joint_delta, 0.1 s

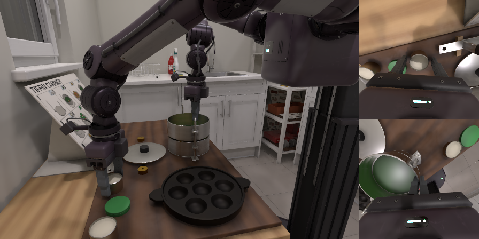R joints 113 22 -120 120 -61 8 29, 373 -67 892, 0 0 -100, -42 -91 0, 4. L joints 95 23 -125 62 -62 19 -54, 602 219 815, 0 0 -100, -12 -99 0, 66. Torso joints 705. Base. Camera 428 645 1115, 1 -95 -31, -100 0 -2

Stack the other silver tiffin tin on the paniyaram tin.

R493498496500505487496516 L500501500501500500500478 B500500500
